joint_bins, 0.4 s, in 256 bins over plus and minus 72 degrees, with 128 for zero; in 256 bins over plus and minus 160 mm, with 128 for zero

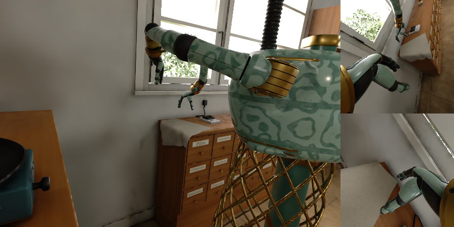R joints 122 30 -54 85 -82 41 80, 356 -515 861, -2 1 -100, 90 -44 -2, 81, tips 13 -11 103, 18 88 105, 3 90 105. L joints 105 -7 101 42 114 76 147, 431 -104 1035, 0 1 -100, -9 100 1, 46, tips 13 -9 105, 17 -69 105, 3 -69 105. Torso joints 647. Camera 217 682 1088, 19 -96 -22, -98 -21 7

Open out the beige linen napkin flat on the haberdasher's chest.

108 142 147 119 150 123 105 255 128 128 128 128 128 128 128 128 128 128 128 128 128 128 128 128 147 128 128 128 128 128 128 128 128 128 128
